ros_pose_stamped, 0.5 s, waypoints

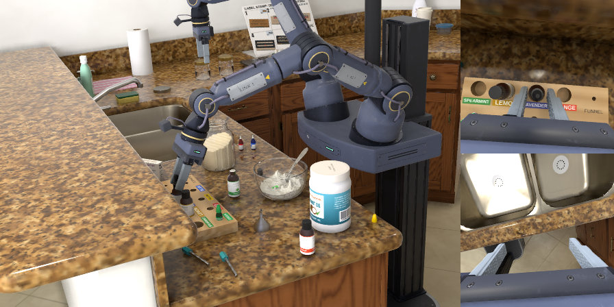R 357 -550 239, 0 0 -100, -17 -99 0, 110. L 743 206 92, 42 -1 -91, -2 -100 0, 33. Base. Camera 1156 1597 732, -35 -86 -37, -91 40 -7
right_pose: {position: {x: 0.3571, y: -0.5497, z: 0.2393}, orientation: {x: 0.996, y: -0.085, z: -0.002, w: 0.002}}
right_gripper: {position: 0.1100}
left_pose: {position: {x: 0.7435, y: 0.2059, z: 0.0918}, orientation: {x: 0.977, y: -0.009, z: 0.214, w: 0.003}}
left_gripper: {position: 0.0331}
base: {forward: 0.0000, left: 0.0000, turn_left: 0.000}

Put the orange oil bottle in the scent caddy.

right_pose: {position: {x: 0.3577, y: -0.5503, z: 0.2388}, orientation: {x: 0.996, y: -0.085, z: -0.002, w: 0.002}}
left_pose: {position: {x: 0.7242, y: 0.2250, z: 0.1126}, orientation: {x: 0.977, y: -0.026, z: 0.213, w: 0.007}}
left_gripper: {position: 0.0445}
base: {forward: 0.0000, left: 0.0001, turn_left: 0.000}
